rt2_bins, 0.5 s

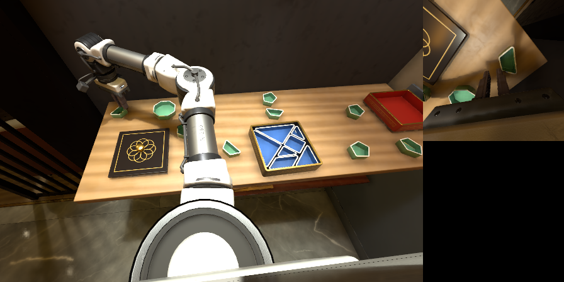R 805 292 68, 0 0 -100, 56 83 0, 15. Base. Head -6 54. Camera 243 -7 547, 59 -6 -81, -10 -99 0

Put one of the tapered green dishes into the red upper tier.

0 133 140 119 128 129 129 221 128 128 128 128 128
